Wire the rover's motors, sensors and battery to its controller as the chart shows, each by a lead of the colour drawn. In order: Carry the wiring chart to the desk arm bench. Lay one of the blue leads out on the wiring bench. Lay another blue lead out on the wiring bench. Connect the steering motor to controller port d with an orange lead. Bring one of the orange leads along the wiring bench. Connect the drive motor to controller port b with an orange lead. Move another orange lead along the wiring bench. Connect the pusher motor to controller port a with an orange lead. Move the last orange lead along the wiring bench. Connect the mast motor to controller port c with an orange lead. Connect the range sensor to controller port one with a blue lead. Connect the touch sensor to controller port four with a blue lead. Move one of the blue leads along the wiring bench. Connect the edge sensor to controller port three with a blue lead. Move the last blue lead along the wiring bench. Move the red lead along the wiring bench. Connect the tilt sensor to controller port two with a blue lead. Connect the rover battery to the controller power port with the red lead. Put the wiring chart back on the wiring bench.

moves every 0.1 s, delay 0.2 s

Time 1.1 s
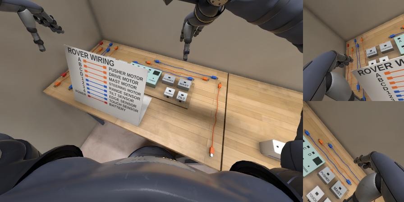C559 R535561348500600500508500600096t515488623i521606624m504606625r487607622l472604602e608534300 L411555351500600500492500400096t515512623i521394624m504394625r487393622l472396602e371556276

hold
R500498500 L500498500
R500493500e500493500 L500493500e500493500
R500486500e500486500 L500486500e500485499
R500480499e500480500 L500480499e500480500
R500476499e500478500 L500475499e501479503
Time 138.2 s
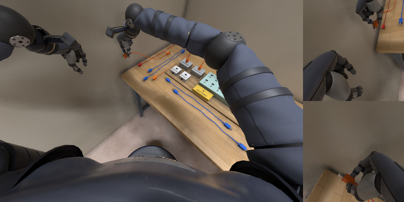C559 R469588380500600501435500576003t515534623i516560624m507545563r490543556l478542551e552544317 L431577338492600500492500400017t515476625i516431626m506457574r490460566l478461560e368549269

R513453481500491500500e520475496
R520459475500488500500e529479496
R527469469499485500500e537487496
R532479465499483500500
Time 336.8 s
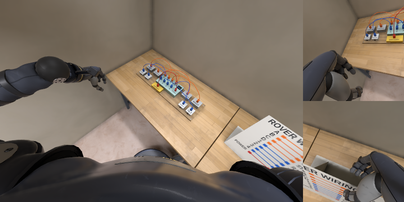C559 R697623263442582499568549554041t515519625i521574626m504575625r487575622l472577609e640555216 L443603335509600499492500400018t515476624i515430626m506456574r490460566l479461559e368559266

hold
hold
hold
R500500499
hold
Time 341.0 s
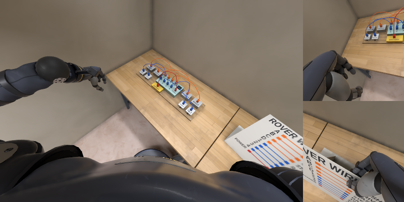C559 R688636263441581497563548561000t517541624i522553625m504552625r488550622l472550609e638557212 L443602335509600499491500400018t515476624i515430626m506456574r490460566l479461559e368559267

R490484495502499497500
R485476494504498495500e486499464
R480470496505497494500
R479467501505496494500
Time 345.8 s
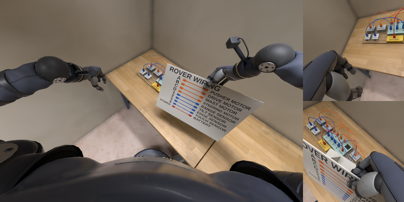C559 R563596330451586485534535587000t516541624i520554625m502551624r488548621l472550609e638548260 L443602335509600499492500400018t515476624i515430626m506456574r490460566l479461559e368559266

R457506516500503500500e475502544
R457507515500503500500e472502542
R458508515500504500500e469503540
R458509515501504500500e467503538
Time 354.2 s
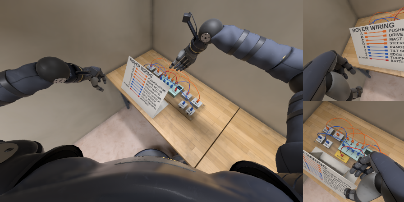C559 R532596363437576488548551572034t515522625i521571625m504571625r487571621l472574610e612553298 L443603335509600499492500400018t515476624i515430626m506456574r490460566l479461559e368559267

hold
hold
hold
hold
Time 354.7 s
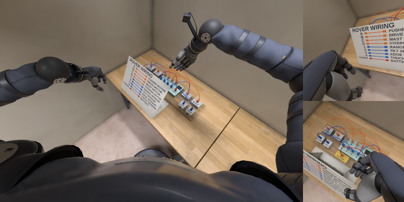C559 R532596363437576488548551572034t515522625i521571625m504571625r487571621l472574610e612553298 L443603335509600499491500400018t515476624i515430626m506456574r490460566l479461559e368559267

done
